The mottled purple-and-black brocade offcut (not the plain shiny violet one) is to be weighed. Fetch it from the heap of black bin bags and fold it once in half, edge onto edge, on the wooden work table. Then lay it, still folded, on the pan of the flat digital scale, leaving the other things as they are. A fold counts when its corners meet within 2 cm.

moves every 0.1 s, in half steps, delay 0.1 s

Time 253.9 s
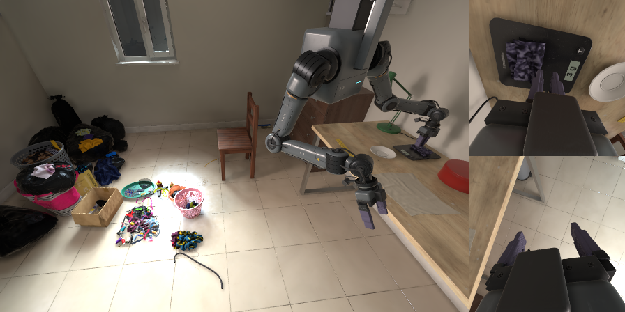C537 R633659361534582454419500441094e554631451 L803685523500600500401500489018e724614531

L508498507500484500500
L515496510499478498500
L516496512499472498500
L516496512500470500500
L516496512500472500500
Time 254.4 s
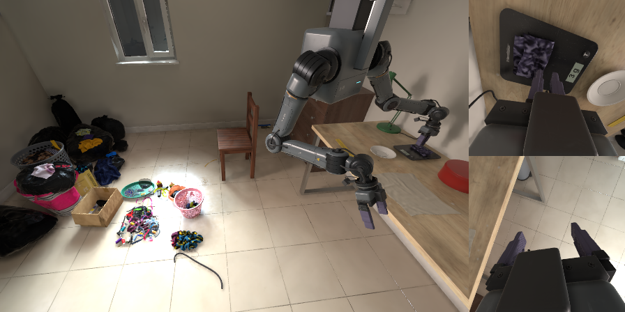C537 R633659361534582454420500441094e554631451 L806684525500600500405500470018e725612531

L518494513502472499500
L518494513502472499500
L515496510499476498500
L509498509499482498500
L505500504500490500500
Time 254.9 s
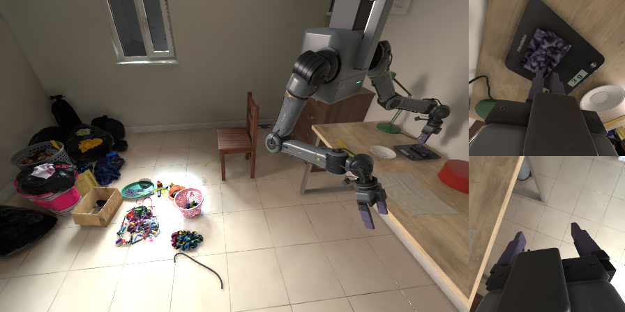C537 R633659361534582454420500441094e554631451 L811683529501600500415501447018e727611532

hold
hold
hold
L498502501e494508497
R500510500e500510500 L500510500e494516497
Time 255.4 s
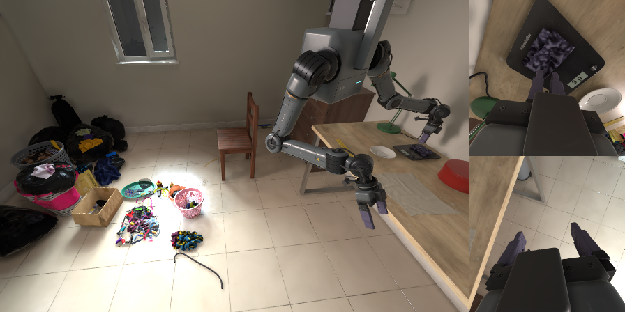C537 R633659361534582454420500441094e554631451 L811683529501600500417501445018e727611531

R500526500e500526500 L499528498e497528499
R500540500e500538500 L500540500e500538500
R500542500e500542500 L498540501e500542500
R500534500e500536500 L500532500e500538500
R500518500e501522502 L500518500e500522500
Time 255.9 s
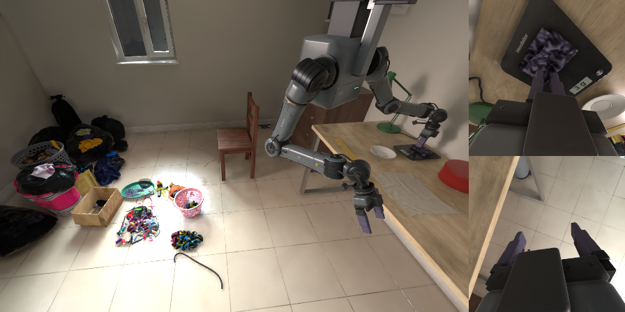C537 R633668361534582454420500441094e554640451 L811692529501600500416501445018e727620531

Re501506502
hold
hold
hold
L500504500
